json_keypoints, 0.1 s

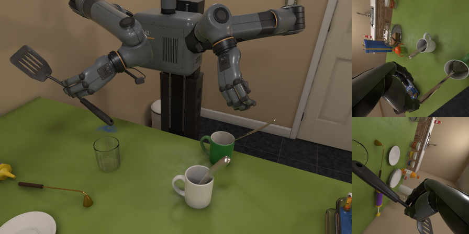R 626 -23 270, 16 -90 -40, 98 21 -6, 4, tips 17 36 124, 24 56 125, 6 58 124, -13 56 121. L 460 436 273, -33 60 -73, -93 -9 34, 45, tips 17 -16 123, 26 -77 124, 6 -78 124, -15 -78 121. Camera 1158 544 628, -78 -35 -53, -42 91 2
{"right": {"points": [605.9, 84.6, 318.2, 613.8, -25.9, 270.6, 637.4, -20.9, 269.1], "thumb": [16.8, 36.5, 123.7], "index": [24.3, 56.4, 125.4], "middle": [5.6, 57.8, 124.3], "ring": [-13.4, 56.0, 120.6]}, "left": {"points": [498.8, 363.7, 360.1, 429.0, 432.7, 283.8, 490.0, 438.7, 261.4], "thumb": [17.0, -15.6, 123.0], "index": [26.3, -76.9, 124.3], "middle": [5.6, -77.7, 124.2], "ring": [-15.3, -77.7, 120.8]}}

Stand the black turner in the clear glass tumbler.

{"right": {"points": [605.4, 85.5, 316.0, 616.1, -25.4, 270.3, 635.7, -21.5, 269.7], "thumb": [18.3, 45.0, 122.0], "index": [24.3, 49.8, 123.1], "middle": [5.6, 56.2, 123.6], "ring": [-13.4, 55.8, 120.5]}, "left": {"points": [498.6, 363.8, 360.1, 428.8, 432.8, 283.8, 489.8, 438.8, 261.4], "thumb": [17.1, -15.5, 123.0], "index": [26.2, -77.0, 124.3], "middle": [5.6, -77.8, 124.2], "ring": [-15.2, -77.8, 120.7]}}
